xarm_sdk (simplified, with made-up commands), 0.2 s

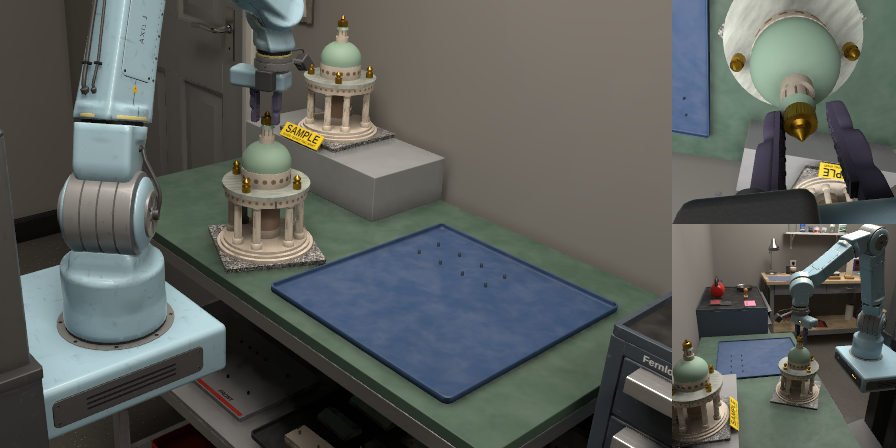R 468 164 264, 1 0 -100, -47 88 0, 29. Camera -429 -1001 729, 61 67 -42, 75 -66 5
arm.set_servo_cartesian([468.3, 163.9, 263.9, 180.0, 0.5, -151.8])
arm.set_gripper_position(339)

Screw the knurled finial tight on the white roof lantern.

arm.set_servo_cartesian([473.6, 166.9, 263.9, 180.0, 0.5, -125.8])
